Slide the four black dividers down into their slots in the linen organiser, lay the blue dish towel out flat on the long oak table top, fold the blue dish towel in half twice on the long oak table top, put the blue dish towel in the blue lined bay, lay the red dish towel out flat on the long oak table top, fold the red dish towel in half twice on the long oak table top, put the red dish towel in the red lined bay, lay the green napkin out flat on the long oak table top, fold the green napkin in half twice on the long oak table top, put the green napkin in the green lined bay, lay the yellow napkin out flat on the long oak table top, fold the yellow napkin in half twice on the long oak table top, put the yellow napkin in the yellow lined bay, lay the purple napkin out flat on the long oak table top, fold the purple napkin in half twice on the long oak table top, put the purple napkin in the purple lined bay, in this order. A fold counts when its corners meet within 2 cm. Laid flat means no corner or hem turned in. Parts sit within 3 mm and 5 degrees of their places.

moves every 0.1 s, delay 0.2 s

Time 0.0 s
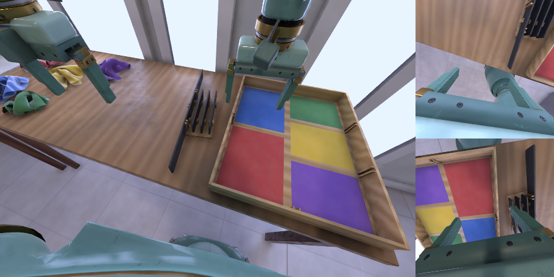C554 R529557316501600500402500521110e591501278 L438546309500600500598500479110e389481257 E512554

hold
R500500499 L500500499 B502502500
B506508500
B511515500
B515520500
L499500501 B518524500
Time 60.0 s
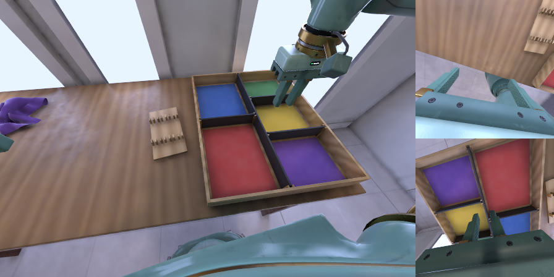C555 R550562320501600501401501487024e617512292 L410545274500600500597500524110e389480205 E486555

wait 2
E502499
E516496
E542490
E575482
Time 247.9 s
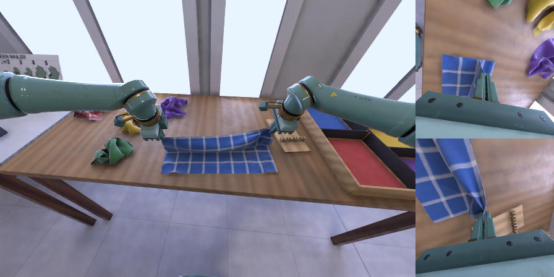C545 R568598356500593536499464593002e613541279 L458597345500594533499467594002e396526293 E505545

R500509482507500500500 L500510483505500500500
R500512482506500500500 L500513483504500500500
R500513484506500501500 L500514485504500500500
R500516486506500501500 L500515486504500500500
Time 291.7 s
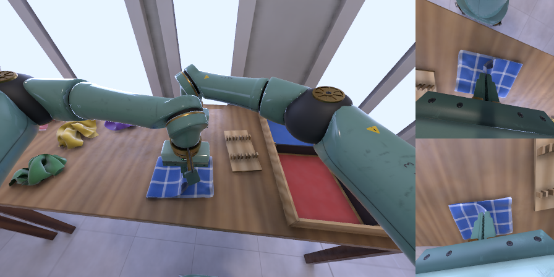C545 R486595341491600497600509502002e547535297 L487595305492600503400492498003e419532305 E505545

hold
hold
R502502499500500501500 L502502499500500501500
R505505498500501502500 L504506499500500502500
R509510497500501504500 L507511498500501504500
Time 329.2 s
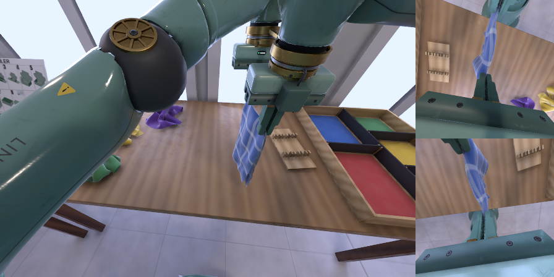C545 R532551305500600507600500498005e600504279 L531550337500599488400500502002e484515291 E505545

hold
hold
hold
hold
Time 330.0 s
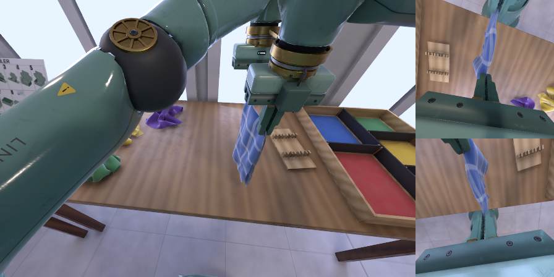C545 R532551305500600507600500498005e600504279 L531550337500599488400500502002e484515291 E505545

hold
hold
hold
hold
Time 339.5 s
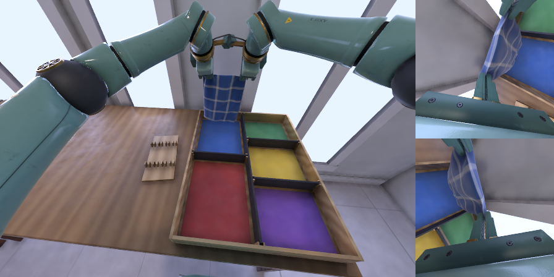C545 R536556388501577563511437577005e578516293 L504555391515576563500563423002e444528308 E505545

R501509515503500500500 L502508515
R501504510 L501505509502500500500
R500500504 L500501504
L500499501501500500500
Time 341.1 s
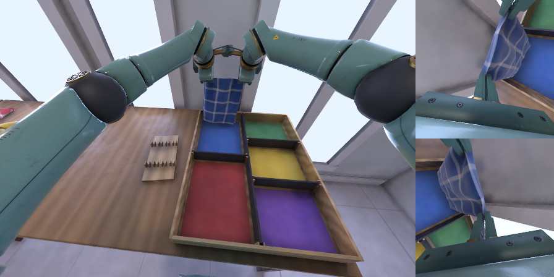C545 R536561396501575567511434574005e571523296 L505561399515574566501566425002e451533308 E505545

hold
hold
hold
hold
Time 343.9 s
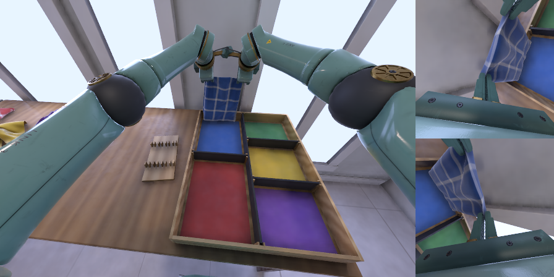C545 R537563403502572569511431572005e564527297 L505562406515571568502569428002e461533306 E505545

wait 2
R501502497500500500500 L500502497
R500505495499500500500 L500505495
R500509491498500501500 L499508491498500500500
R500511486497500501500 L498511486497501501500
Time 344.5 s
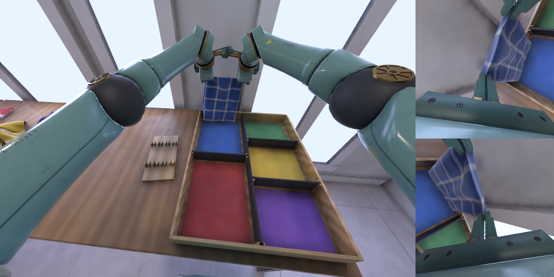C545 R537563402502572569511431572005e565527297 L505563406515571568502569428002e460533306 E505545

R500511482496500500500 L498512481496501501500
R499510480495499500500 L497511480495500500500
R498512481494499501500 L498513481494500500500
R499515482493500501500 L499515482493501501500
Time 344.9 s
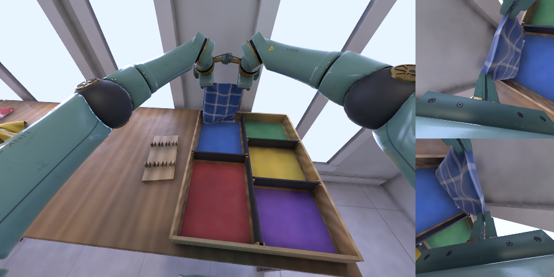C545 R537568397501575566512434574005e571527297 L505567400515574566501566425002e451536308 E505545

R499516482493500500500 L499516482493501501500
R498515482494500500500 L498516483494501500500
R497514482494499501500 L498516483494501500500
R498515482493499501500 L499516483493501501500
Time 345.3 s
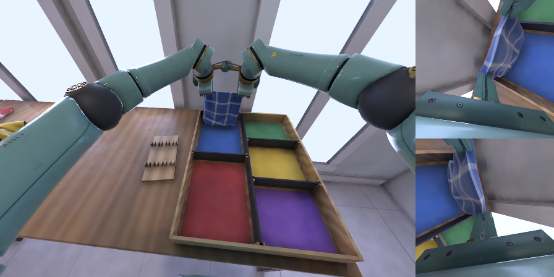C545 R536575389500581559512442580005e576527296 L504574393515580558500559419002e446538309 E505545

R499516482494500500500 L500516483494501501500
R498516483495500500500 L500516484495501501500
R498516483495499501500 L499515483495500500500
R499517483494499501500 L499515483494500500500
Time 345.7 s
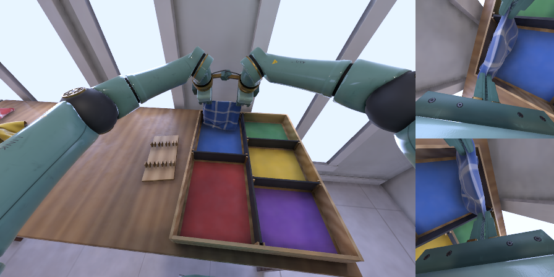C545 R535582382499586551512449585005e579528295 L504581386515585551498552414002e442541309 E505545

R499517483494500500500 L499516483494501501500
R499516484495500500500 L498517483495501501500
R499515484495500501500 L497516483495501500500
R499515483495500501500 L498516483495501500500
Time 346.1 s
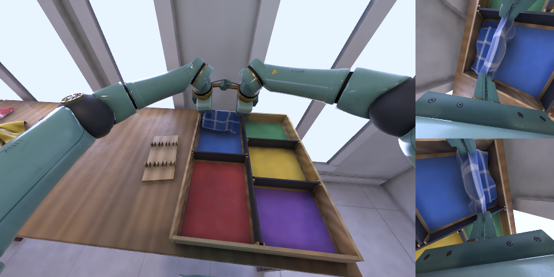C545 R534589375498590545511456589005e582530295 L503588379515589544497545411002e439544309 E505545

R499516483495499500500 L499516484495500501500
R499516484495499500500 L499516483495500501500
R499515484494500501500 L499516483494501500500
R499515483494500501500 L498516483494501500500
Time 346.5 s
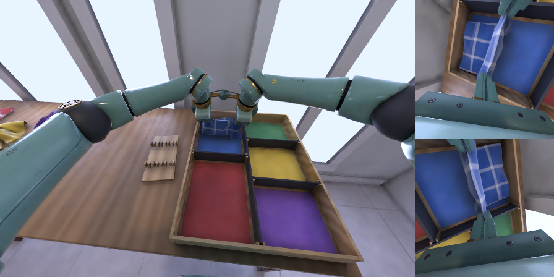C545 R534596368497592538511462592004e585532295 L502596372514592538496538408002e436547308 E505545

R499516483494499500500 L498515483494501501500
R499516483493499500500 L498514483494501501500
R498514483493500501500 L498514483494501501500
R498513484494500501500 L499514484494500500500
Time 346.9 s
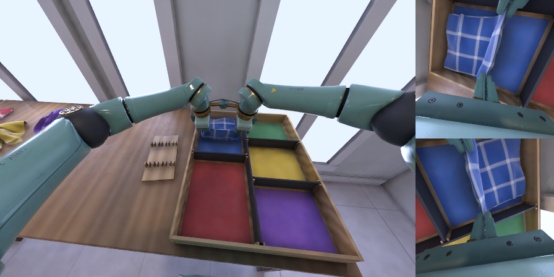C545 R534603361496595530511470595004e586535294 L502603364514595529494530405002e434551308 E505545

R499510488496500500500 L499511488495500500500
R499506492497500500500 L499506492
R499503496 L499502496498500500500
L500500498
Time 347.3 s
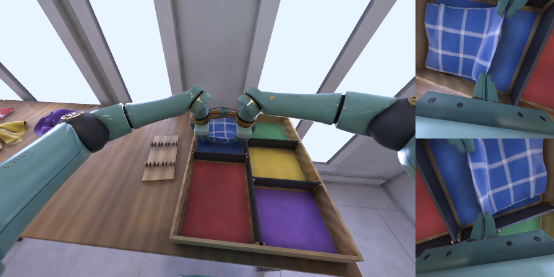C545 R533609354496597522511479597004e587537294 L501609358514597521494522403002e433553307 E505545

hold
hold
R500501497499500500500 L500501498499501501500
R500503495498499500500 L499503496498501501500
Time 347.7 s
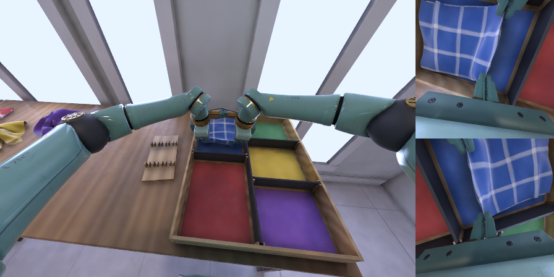C545 R533610354496598521511480597004e587538294 L501610357514597520494521402002e432554307 E505545

R500507493496499501500 L499506493496500500500
R499510490494500501500 L500509490494501500500
R499511488493500501500 L500511488493501501500
R499511487493499500500 L499512487493501501500
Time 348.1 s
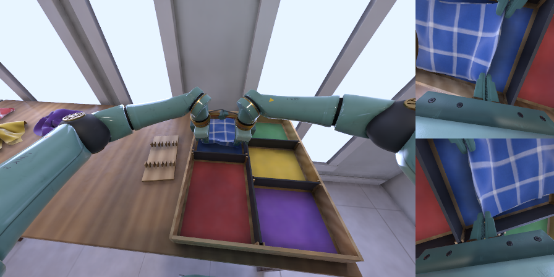C545 R533612352495598517510483598004e587539294 L501611355513598517493518402002e433554307 E505545

R499510487493499500500 L498510487493501501500
R498508488493500501500 L498508487493501500500
R499506490495500501500 L499506490495500500500
R499506493496500500500 L499504494497500500500
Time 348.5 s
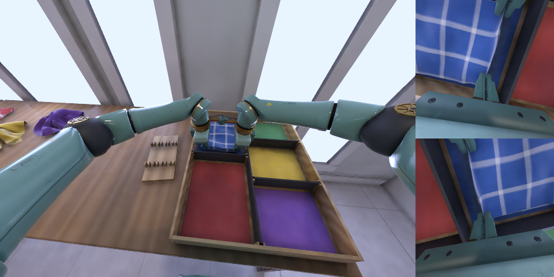C545 R532617347494600507510493599005e586541295 L501616350512599506491507401002e434556306 E505545

R500505495 L500502497
hold
hold
R500504498
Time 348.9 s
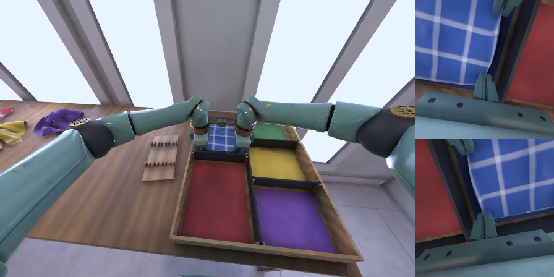C545 R532618344493600503510498599005e586542295 L500619348513599501491502400002e434558306 E505545

R500504498499499500514 L500499500500500501514
R500503498499499500509 L500499500500500501512
R500500500499500500500 L500499500
L500498500499500500500
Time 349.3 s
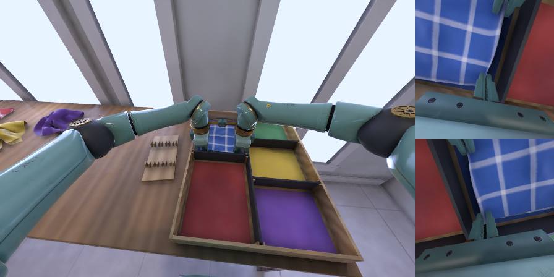C545 R532619344493600502509499600019e586542295 L500619348512599501491502400008e434558306 E505545

R499498500499500500500 L500498500
R500498500 L500498500499500500500
R500498500
hold
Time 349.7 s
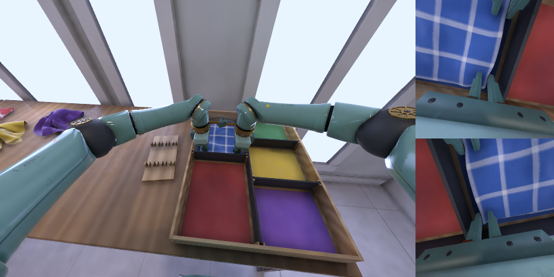C545 R532619344493600501509500600014e585542295 L500618348512599500491501400014e435557306 E505545

hold
hold
R501496499 L501496499
R501491499 L501492499
R500485499 L500485500
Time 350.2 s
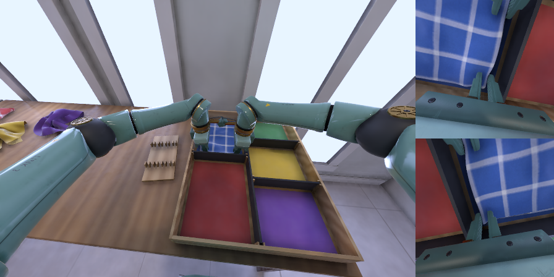C545 R532618344493600500509500600014e585542295 L500618348512599499491500400014e435557306 E505545

R500481500 L499480501
R499478502501500500500 L499477502502500499500
R499476504503500500500 L500476503504500499500
R500476505505501499500 L501476505505499500500
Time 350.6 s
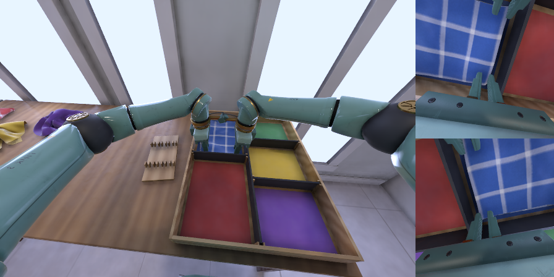C545 R532613344493600501509500600014e586539295 L501612348512599500491501400014e434554307 E505545

R501476507506501499500 L502476507505499500500
R501476507506500499500 L501476507506499500500
R500476508507500500500 L500477508507499499500
R500478510507501500500 L500479510507499499500
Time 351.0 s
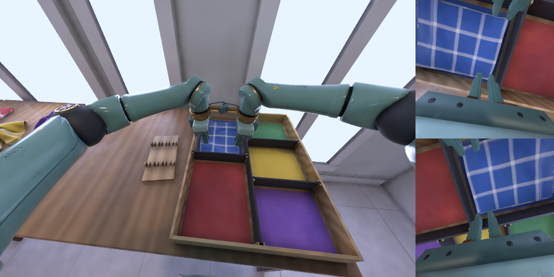C545 R532602347494600507510493599014e587533294 L501602350513599506492507401014e433548308 E505545

R502480514507501499500 L501480513507499499500
R502483516507500499500 L502482516507500500500
R500485516507500499500 L502484516507500500500
R500488512506500499500 L502488512505499499500
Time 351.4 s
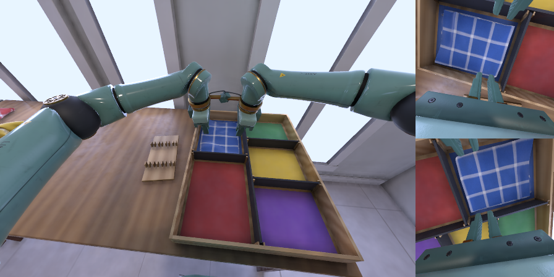C545 R533593352495598517511483598014e588528293 L501593355514598517493518402014e432544308 E505545

R500492507 L501492507503499499500
R501496503502500500500 L500496503502500500500
hold
R500499500
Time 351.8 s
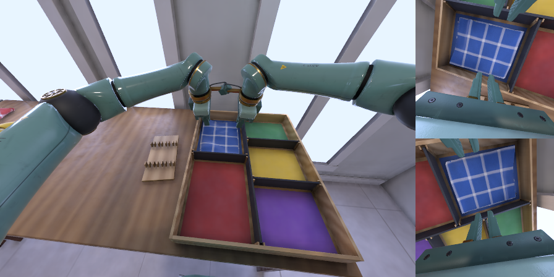C545 R533588357496597525510475596014e587525293 L502588361514596524494525403014e433541308 E505545

hold
R501499499500500500526 L500500501501500500486
R505499496 L500502504502500501500
R509498492499500500500 L500505509503500502500
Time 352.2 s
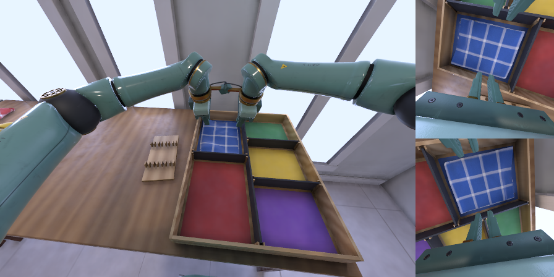C545 R533588357496596526510474596014e587525293 L502587361514596525494526404014e433541308 E505545

R515496486498500499500 L500509517506500503500
R522495481498500499500 L499514525510499504500
R526494478498500499500 L498517529511499505500
R528494477497500498500 L499518531511500505500
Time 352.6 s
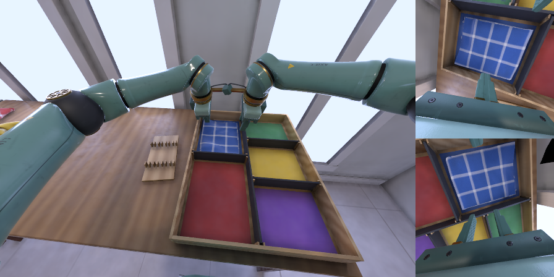C545 R537587354497597525510476596040e591524291 L502590365511595530493531405000e435542308 E505545

R527493476497500498500 L499517531512500505500
R526492475497500498500 L498517530512500505500
R526492475 L498519527511500504500e517509498
R527492475497500499500 L498521524510500503500e517510498
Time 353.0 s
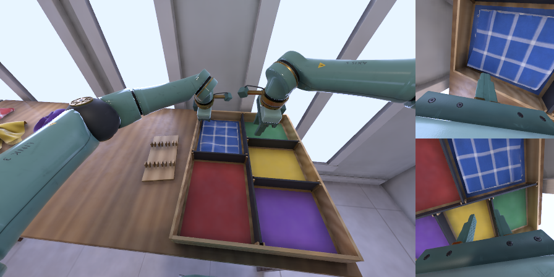C545 R548584345498598522510478597040e603521284 L501598379504589545491545411000e442546308 E505545

R527493476497499498500 L499523521508500502500e517513497
R525495478497499498500 L499523518507500502500e518513496
R518497484 L499518513505500501500e514510497
R512498489 L500511507504500501500e509507497
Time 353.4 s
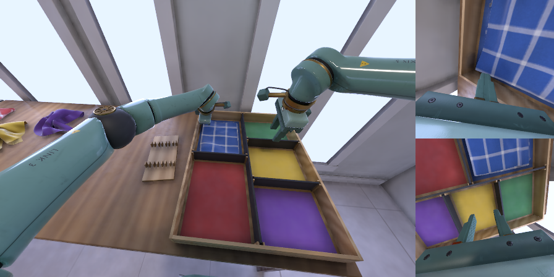C545 R560581334500598519508481598040e613519275 L500607390500583556488556418000e450551307 E505545

R505499494499500499500 L499506503
hold
hold
hold
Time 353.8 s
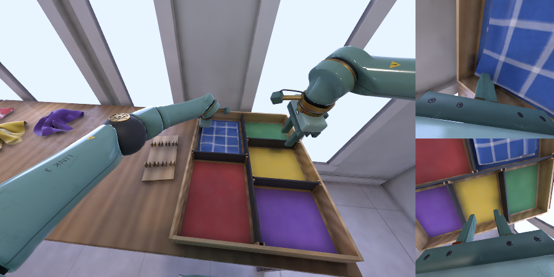C545 R566580329501598517508483598040e618518271 L500613394498579561487560421000e455554306 E505545

L501499500500500499500
L501500502501500498500
L500502503502500497500
L500503504502500497500
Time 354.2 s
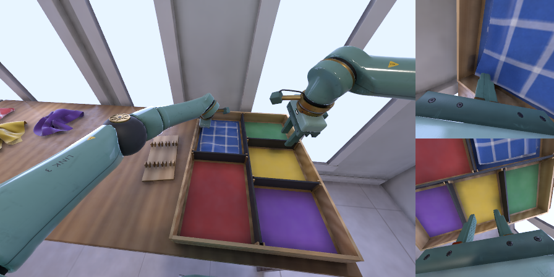C545 R566580329502599517508483598040e618518271 L500613394499579561488560421000e455554306 E505545

L501503505503501496500
L501503506503501496500
L500503506503500496500
L501503507502500497500
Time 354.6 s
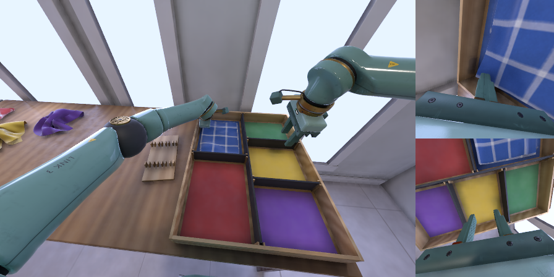C545 R566580329502599517508483598040e618518271 L501614396503577563490563423000e454556306 E505545

L501503507
L501503506
L500501506
L500501506
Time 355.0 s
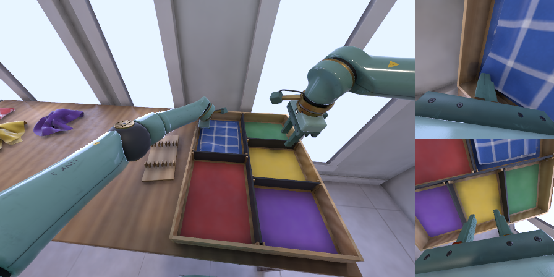C545 R566580329502599517508483598040e618518271 L501616399506575565493566425000e458558305 E505545

L500501504
L500502501e527498490
Le520498492
hold
